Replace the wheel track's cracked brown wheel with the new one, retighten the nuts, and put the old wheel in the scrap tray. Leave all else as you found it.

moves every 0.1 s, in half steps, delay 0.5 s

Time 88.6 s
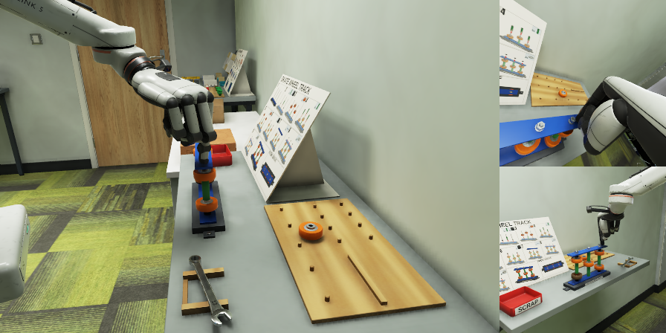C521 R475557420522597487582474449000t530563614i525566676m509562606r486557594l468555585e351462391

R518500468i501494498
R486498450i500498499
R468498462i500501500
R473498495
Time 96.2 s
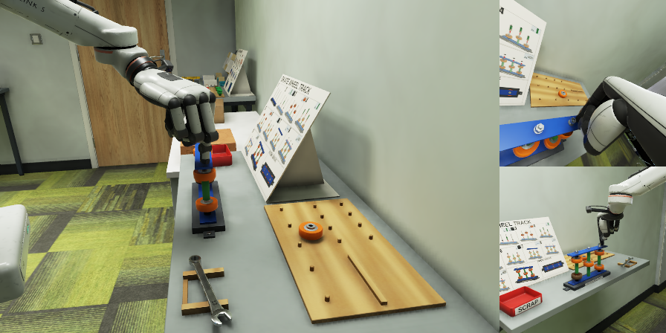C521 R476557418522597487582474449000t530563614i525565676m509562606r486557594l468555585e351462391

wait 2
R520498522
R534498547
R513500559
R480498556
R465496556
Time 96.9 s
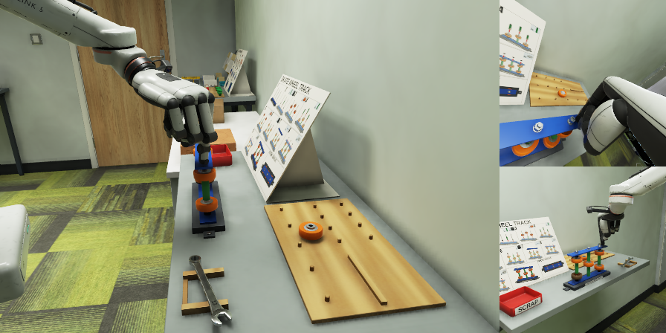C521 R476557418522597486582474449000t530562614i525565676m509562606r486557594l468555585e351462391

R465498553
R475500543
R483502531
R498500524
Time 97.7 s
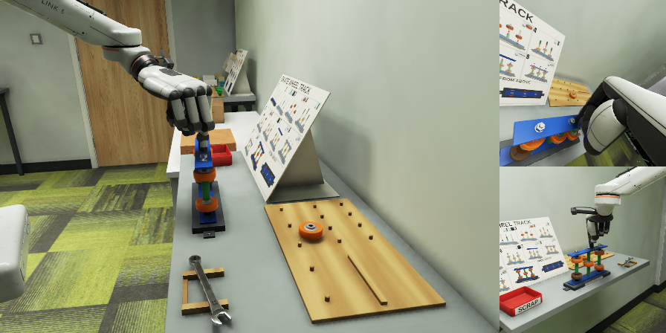C521 R472557439522596486582474449000t530562614i525565676m509562606r486557594l468555585e358462397

R527500479
R505498455i500498499
R475498451i500502501
R467496477
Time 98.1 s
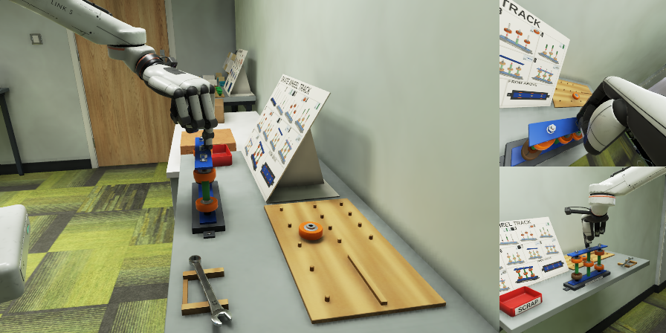C521 R474557445522597486582474449000t530563614i524574679m509562606r486557594l468555585e361463400

R481498508
R498500524
R511500527
R507500532
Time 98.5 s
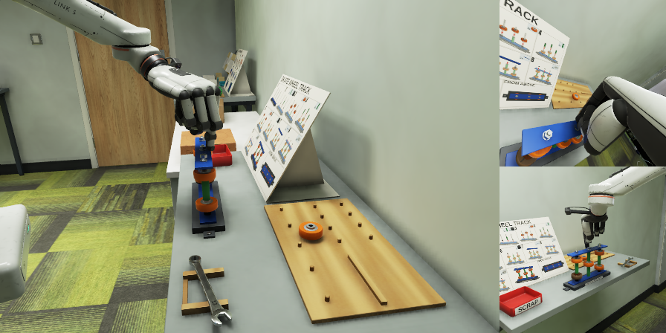C521 R475557440521597486582475449000t530563614i525565676m509562606r486557594l468555585e361463400

R502502532i500495498
R516502510i501493498
R526502482i501494498
R504500456
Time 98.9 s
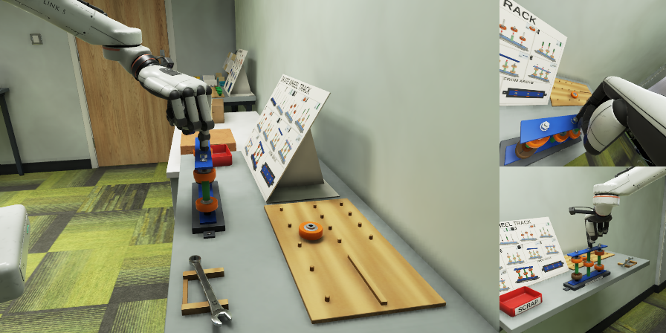C521 R473556441522597487582474449000t530563614i524572678m509562606r486557594l468555585e358462397

R473498450i500501500
R469496476i499500500
R482498509i500499500
R498500524i500502501
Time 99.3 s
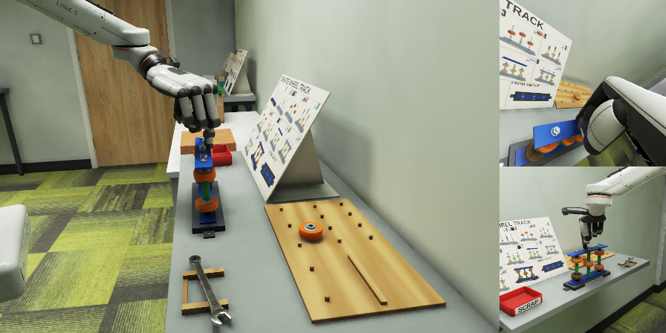C521 R476557445522597486582474449000t530563614i525566676m509562606r486557594l468555585e362463401

R508500527
R507500532
R504500535i501495498
R516500510i501493498
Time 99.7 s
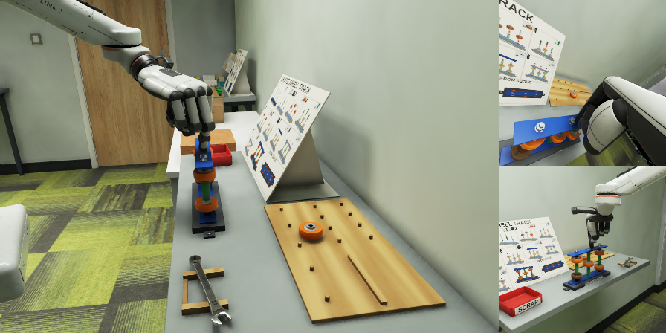C521 R472557439522597487582474449000t530563614i525566676m509562606r486557594l468555585e358462397

R528500481i500495498
R507500457i500497499
R473498453i500499500
R467496477i500502501
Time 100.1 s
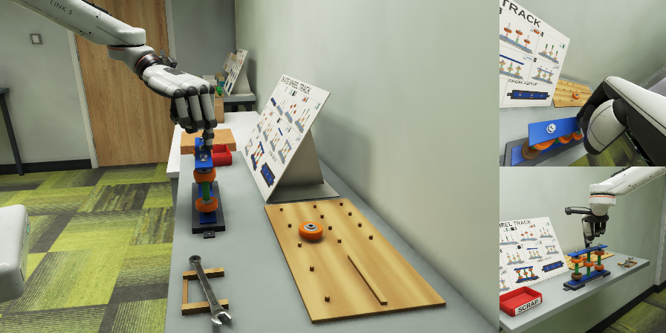C521 R474557445522597486582474449000t530563614i524574679m509562606r486557594l468555585e361463401

R481498508
R498500524
R511500527
R509500534
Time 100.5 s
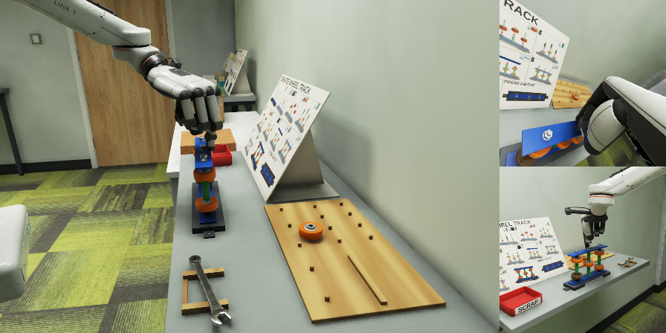C521 R475557440521597486582475449000t530563614i525566676m509562606r486557594l468555585e361463400

R503500533i500495498
R515500509i501492498
R525500480i501494498
R505500458i500499500
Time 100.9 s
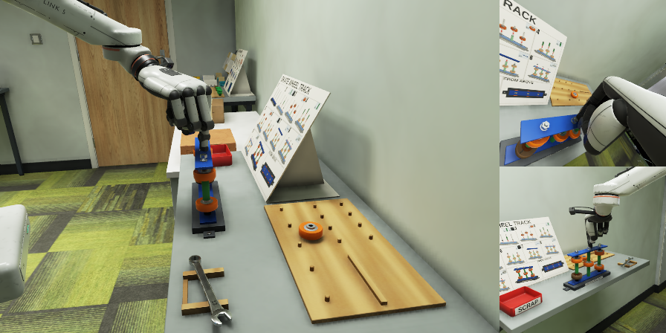C521 R473557442522597486582474449000t530563614i524572678m509562606r486557594l468555585e360462399

R476498450i500502501
R473496465
hold
R499500498
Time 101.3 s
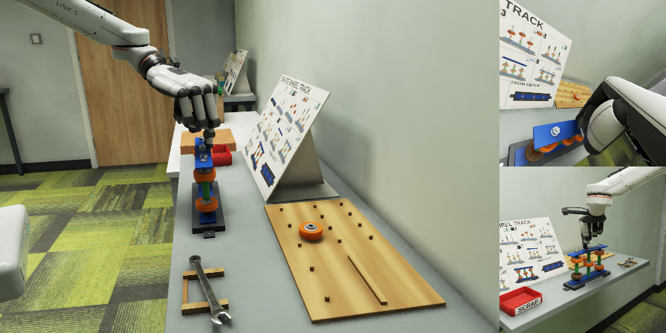C521 R476557445522597486582474449000t530563614i525566676m509562606r486557594l468555585e362463401

hold
hold
R495498509
R492500522
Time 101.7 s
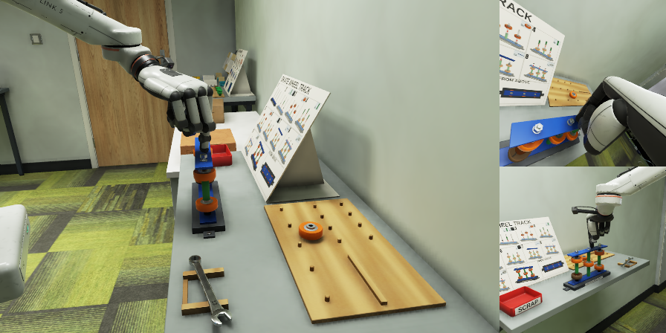C521 R473557437522597487582474449000t530563614i525567677m509562606r486557594l468555585e357462396

R500500526
R507500525
R507500532i500497499
R503500533
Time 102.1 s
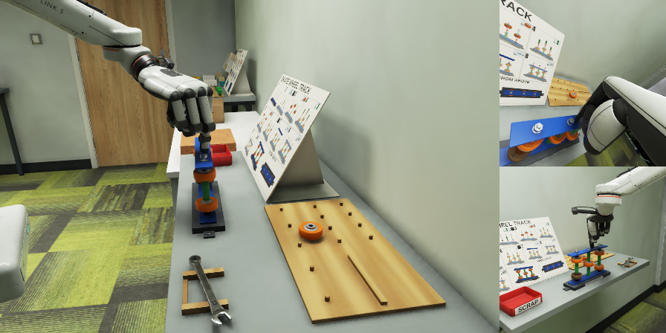C521 R473557437522597487582474449000t530563614i525568677m509562606r486557594l468555585e357462396

R515500509
R527498479i501493498
R505498455i500496499
R475498451i500499500
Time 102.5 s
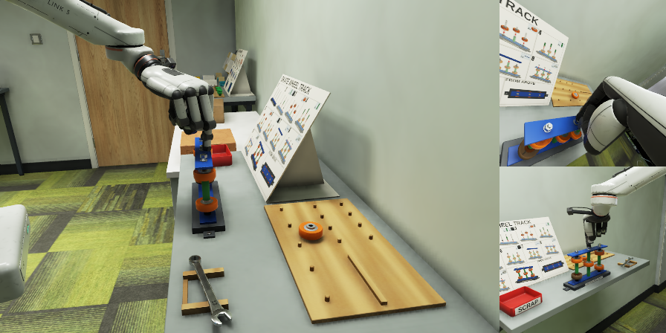C521 R473557443522597486582474449000t530563614i524574679m509562606r486557594l468555585e360462399

R467496477i500501500
R482498509
R498500524
R508500527i499503501
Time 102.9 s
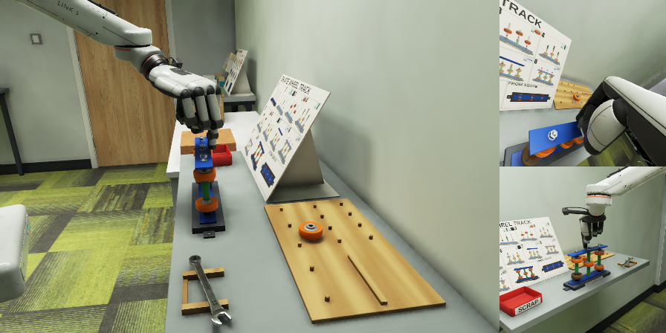C521 R477557443521597486582474449000t530563614i524568677m509562606r486557594l468555585e363463401

R507500535i500501501
R504500538
R517500512
R528500481
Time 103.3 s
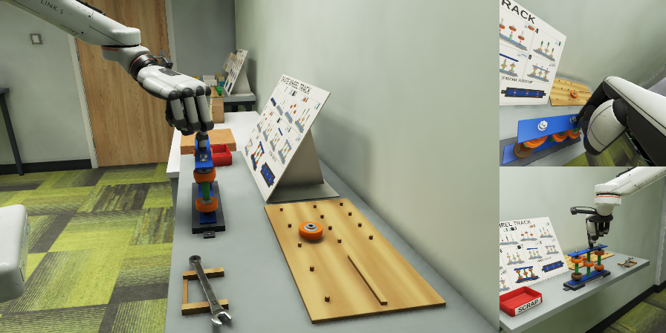C521 R472557440522597486582474449000t530563614i524569677m509562606r486557594l468555585e358462397

R505498455i500495499
R475498451i500497499
R466496476i500498500
R482498509
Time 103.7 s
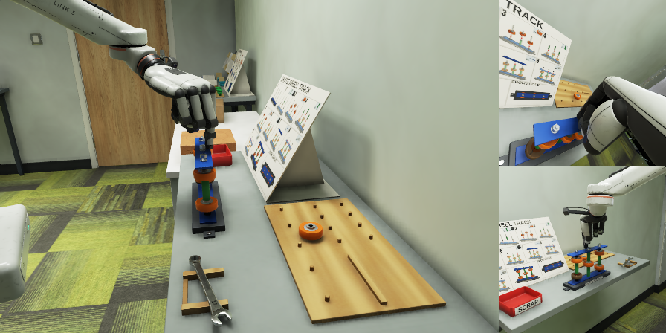C521 R475557446522597486582474449000t530563614i524571678m509562605r486557594l468555585e362463401

R498500524
R509500528i500502501
R507500532i501496499
R505500532i501493498
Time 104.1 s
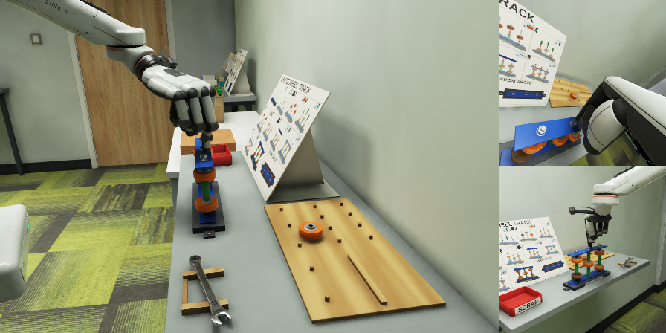C521 R473557438522597487582475449000t530563614i525566676m509562606r486557594l468555585e359462398

R517500509i501494498
R528500481i501493498
R504498456i500497499
R475498451i500501500
